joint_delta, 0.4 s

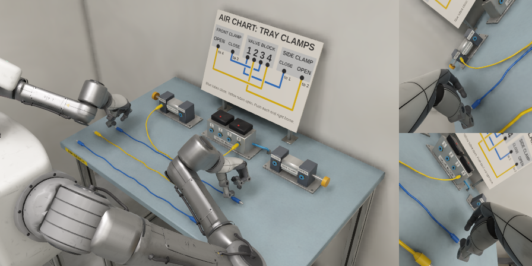R joints 37 37 -54 115 11 -99 56, 613 -193 42, 1 -32 -95, 100 2 0, 10, tips 17 32 122, 18 70 124, 7 47 80, -11 44 71. L joints 43 68 -69 118 23 -74 67, 614 360 42, 0 32 -95, -100 0 0, 10, tips 17 -32 122, 18 -69 124, 7 -47 80, -11 -44 72. Torso joints 767. Base. Camera -166 -793 1021, 57 55 -61, 67 -74 -3

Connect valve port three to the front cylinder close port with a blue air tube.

R485495488479481526505500t500500500i500500500m500500499r500500500 L484482494474476516504499t501500500i500500500m500500499r500500500
